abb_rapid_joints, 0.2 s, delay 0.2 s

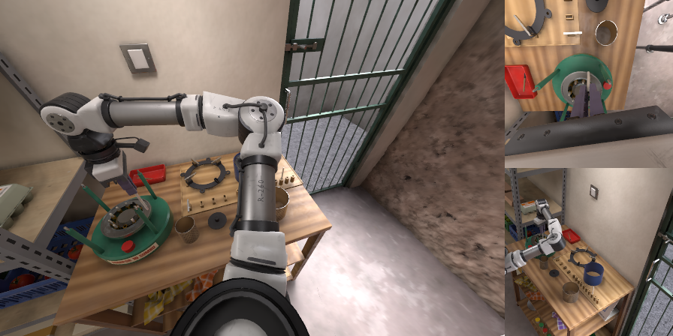R joints 20 112 -81 105 114 -93 157, 612 275 247, 1 -1 -100, -93 -36 0, 5. Torso joints 619. Base. Camera 252 -13 616, 72 -12 -68, -16 -99 0
MoveAbsJ [20.0,112.5,-81.0,105.2,113.7,-92.6,156.6], vmax, fine, tool0;
g_MoveTo 5.5;
Set_torso [619.1];
Set_base [0.0,0.0,0.0];

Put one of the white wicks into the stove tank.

MoveAbsJ [8.6,112.6,-84.8,100.7,112.8,-90.5,159.3], vmax, fine, tool0;
g_MoveTo 0.4;
